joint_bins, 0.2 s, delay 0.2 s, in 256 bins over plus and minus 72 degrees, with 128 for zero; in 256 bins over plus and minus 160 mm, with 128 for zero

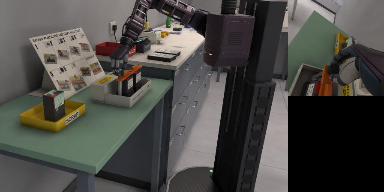R joints 117 18 -128 100 81 -31 52, 527 37 145, 0 0 -100, 78 63 -1, 19, tips 7 23 104, 21 54 104, 6 56 105, -8 34 49, -18 33 44. Torso joints 630. Base. Camera 677 1200 484, -20 -91 -35, -98 20 4

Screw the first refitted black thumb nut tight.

128 126 129 129 125 119 143 15 129 128 128 128 128 128 128 128 128 128 129 127 128 129 128 128 128 128 128
